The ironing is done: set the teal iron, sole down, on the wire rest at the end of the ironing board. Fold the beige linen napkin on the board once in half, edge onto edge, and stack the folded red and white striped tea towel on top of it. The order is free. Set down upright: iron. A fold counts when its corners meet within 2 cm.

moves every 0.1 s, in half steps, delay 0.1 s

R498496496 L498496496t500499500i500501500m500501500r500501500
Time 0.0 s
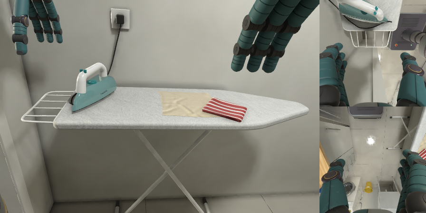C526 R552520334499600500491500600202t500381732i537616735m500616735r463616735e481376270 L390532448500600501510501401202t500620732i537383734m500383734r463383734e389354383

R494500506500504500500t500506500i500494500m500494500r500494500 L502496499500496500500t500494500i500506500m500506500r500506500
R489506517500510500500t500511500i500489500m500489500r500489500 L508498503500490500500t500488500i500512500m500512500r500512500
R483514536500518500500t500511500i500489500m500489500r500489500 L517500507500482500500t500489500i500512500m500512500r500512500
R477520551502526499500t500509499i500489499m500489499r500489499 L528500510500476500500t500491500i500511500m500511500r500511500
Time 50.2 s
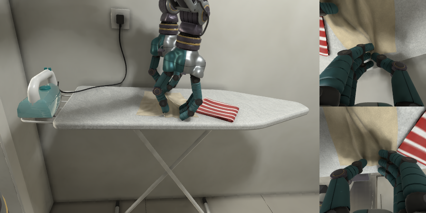C526 R518586434492600501599508493040t500464732i537532735m500533735r463532734e466454349 L510580487502600500404502529000t500509729i537492733m500482736r463492733e435419447

R498476496
R498470496i500502500m500501500
R495472496t500497500m500501499r500503500
R491480496499500498500t500492500i500505499m500505499r500509500
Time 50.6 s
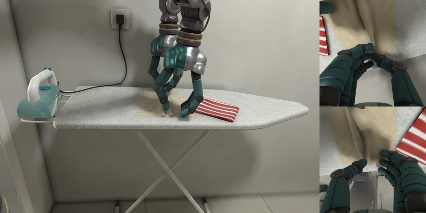C526 R518582434492600500599508493043t500464732i537536736m500536735r463532734e466451349 L511580487502600500404502529000t500509729i537492733m500482736r463492733e435419447

R487488498500500496500t500486500i500511499m500511499r500514500
R485494497500500496500t500485500i500514499m500514500r500515500
R485496497499498494500i500510500e479502511
R486494499499498494500e475504513
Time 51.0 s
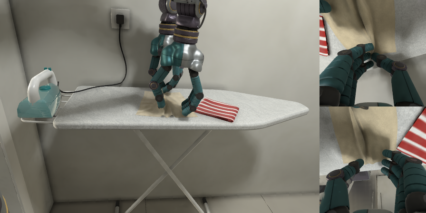C526 R516581434494600500600506493069t500451732i537548734m500547734r463547734e463447349 L510580487502600500404502529000t500509729i537492733m500482736r463492733e434419447

R483494498499500494500
R485496497
R485496497500500496500
R486496496499498494500
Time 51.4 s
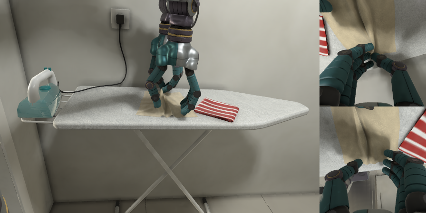C526 R514581434498600500600502493075t500447732i537550735m500551735r463550734e458443351 L510580487502600500404502529000t500509729i537492733m500482736r463492733e435419447

R484494499499498494500
R483494498499500494500
R486496499
R489504497501500497500
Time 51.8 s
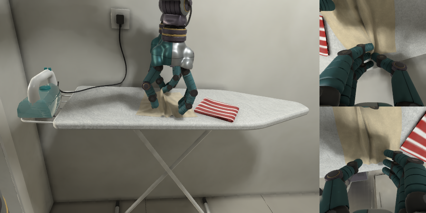C526 R511581434502600500600498493076t500447732i537550735m500551735r463550734e454440353 L510580487502600500404502529000t500509729i537492733m500482736r463492733e435419447

R496514497
R498520496
R498520496
R498516496
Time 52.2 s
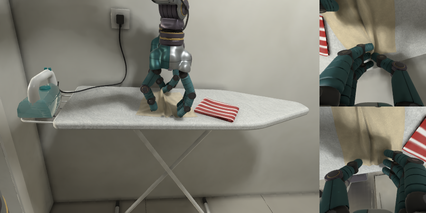C526 R511584434502600500600498493076t500447732i537550735m500551735r463550734e453442353 L510580487502600500404502529000t500509729i537492733m500482736r463492733e435419447

R498514496
hold
R498504496t500499500
hold
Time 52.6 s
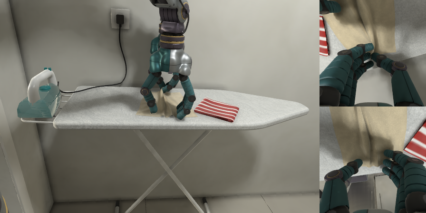C526 R511586434502600500600498494075t500447732i537550735m500551735r463550734e454444353 L510580487502600500404502529000t500509729i537492733m500482736r463492733e435418447

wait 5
Rt500499500
hold
hold
hold
Rt500499501
Ri500499500m500499500
R498502496t500500501
R501502497t500509498i500495499m500495499r500495499
R504504495t500518496i500491498m500491498r500491498
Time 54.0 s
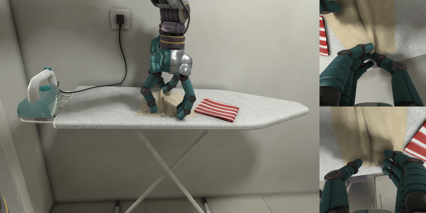C526 R511586434501600500600499494075t500447732i537550735m500550735r463550734e454444353 L510580487502600500404502529000t500509729i537492733m500482736r463492733e435419447

R507502496t500524494i500488498m500488498r500488498
R507500496t500516497r500492499
R505498497t500516497i500489499m500490499r500490499
R503496496t500512498i500490499m500490499r500490499
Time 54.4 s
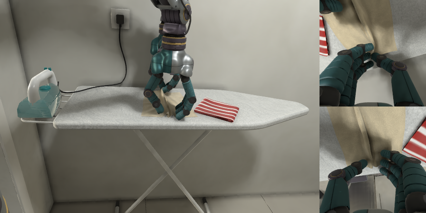C526 R513587434502600500600498493043t500468727i537538733m500538733r463539732e455445353 L511580487502600500404502529000t500509729i537492733m500482736r463492733e435419447

R503496496499500498500t500508499i500492499
R505496497t500487506i500504503m500503503r500503503
R505496497t500488506i500505503m500505503
R507496496t500491504m500504502
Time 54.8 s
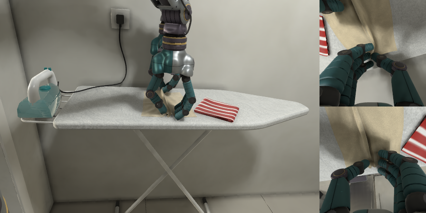C526 R514587434503600499600497493033t500471728i537532733m500533733r463533733e455446353 L510580487502600500404502529000t500509729i537492733m500482736r463492733e435419447

R504500495t500494503i500500501r500500501
R504502495t500496502
R504502495t500506499i500495499m500495499r500495499
Rt500516495i500490497m500490498r500491497
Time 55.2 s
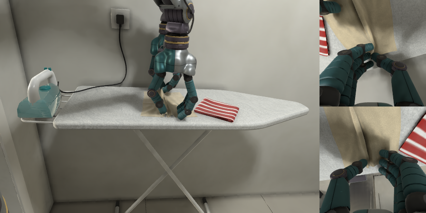C526 R515586434502600499600498493041t500466731i537534735m500535735r463535735e456446353 L510580487502600500404502529000t500509729i537492733m500482736r463492733e435419447

R502504495t500522493i500488496m500488497r500488496
Rt500516495r500491498
Rt500505500i500496500m500496500r500496500
Rt500496503i500500501m500499501r500500501
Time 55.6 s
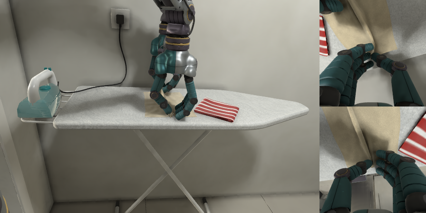C526 R516587434502600499600498493011t500485726i537523731m500524732r463524732e457447353 L511580487502600500404502529000t500509729i537492733m500482736r463492733e435419447

Rt500494504i500501502
Rt500494503m500500501r500501501
Rt500495502i500501501m500501501
Rt500495502i500501501r500501501
hold
Rt500495503m500501501
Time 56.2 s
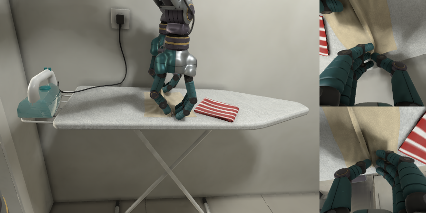C526 R516587434503600499600497493017t500480729i537523734m500524734r463525734e456447353 L510580487502600500404502529000t500509729i537492733m500482736r463492733e435419447

Ri500501501
hold
Rr500500501
hold
R496502497501500497500
R496504497
R498504496t500494502
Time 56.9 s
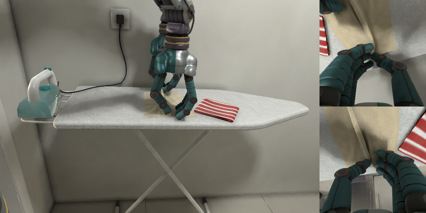C526 R516587434503600500600497493018t500479730i537524734m500525734r463526735e456446353 L510580487502600500404502529000t500509729i537492733m500482736r463492733e435419447

R503504496499500498500r500499500
R505504497t500493502
R507506496t500497502i500498500m500498500r500498500
R509506495t500499501i500499500m500499500
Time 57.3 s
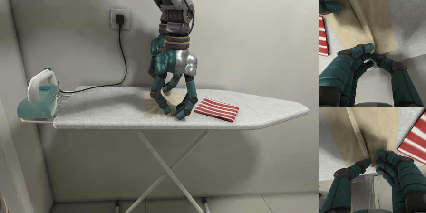C526 R517587434504600499600496494020t500477730i537524734m500525734r463525735e456447353 L510580487502600500404502529000t500509729i537492733m500482736r463492733e435419447

R509506495t500507498i500496499m500496499r500496499
R509506495t500516494i500492497m500492497r500492497
R511506494t500521492i500489496m500490496r500490496
Ri500491497m500492497r500491497
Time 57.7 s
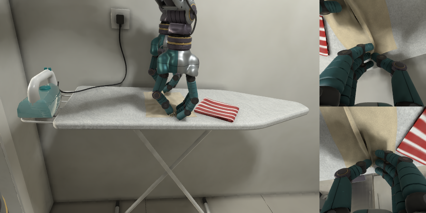C526 R518587434503600499600497494006t500485728i537518733m500519732r463519733e458448353 L510580487502600500404502529000t500509729i537492733m500482736r463492733e435419447

Rt500510497i500494499m500494499
Ri500496499r500496499
R498498496t500509497i500497500m500492499r500497500
Rt500510496i500497500m500491498r500497500
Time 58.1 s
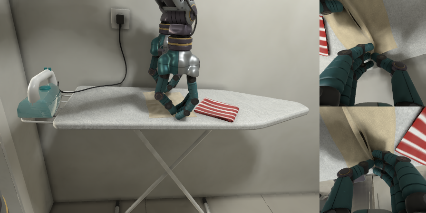C526 R519587434504600499600496493000t500491727i537511730m500518732r463511730e458448353 L510580487502600500404502529000t500509729i537492733m500482736r463492733e435419447

Ri500497500r500497500
Rt500511496m500490498
Rt500511495i500498500r500498500
Ri500498500m500489497r500498500
Rt500512495m500488497r500498500
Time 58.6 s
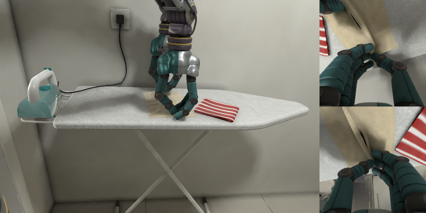C526 R519587434504600499600496493000t500491728i537507730m500518733r463508730e457448353 L510580487502600500404502529000t500509729i537492733m500482736r463492733e435419447

Ri500498500
hold
Rt500513494m500487497r500499500
Rt500514494i500499500r500498500
Rm500487496
Ri500498500
Rt500515493m500486496r500499500
Rr500499500
hold
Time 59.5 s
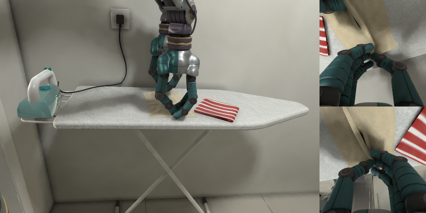C526 R519587434504600499600496493000t500491729i537503731m500518735r463503730e457448353 L510580487502600500404502529000t500509729i537492733m500482736r463492733e435419447

Rm500485496r500499500
Ri500499500
hold
Rt500516492i500499499m500485495
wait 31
R500500496
R500496496t500512494i500502501m500487496r500501500
R500486496501502502500t500499499i500511503m500495498r500509502
R500474496501506502500t500482503i500523505m500507500r500521504
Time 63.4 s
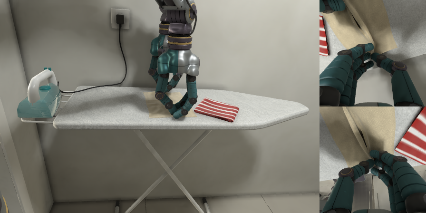C526 R519587434504600499600496493000t500492729i537503730m500518735r463504730e457448353 L510580487502600500404502529000t500509729i537492733m500482736r463492733e435419447

R494468501502508504500t500473503i500521503m500515500r500527504
R486470503500508504500t500471503i500521502m500520500r500521502
R488480504500508504500t500482501i500515501m500513500r500514501
R494492501500506504500t500492500r500507500
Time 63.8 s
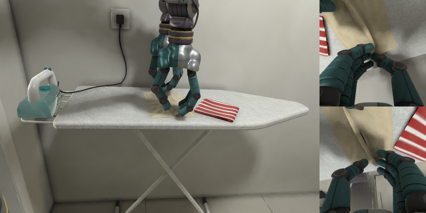C526 R518582435502600500599498488040t500465732i537529734m500533734r463531734e458445352 L510580487502600500404502529000t500509729i537492733m500482736r463492733e435418447

R498510496t500498500m500501500
R500522496
R498526496
R496524497t500498500i500503500m500503500r500503500
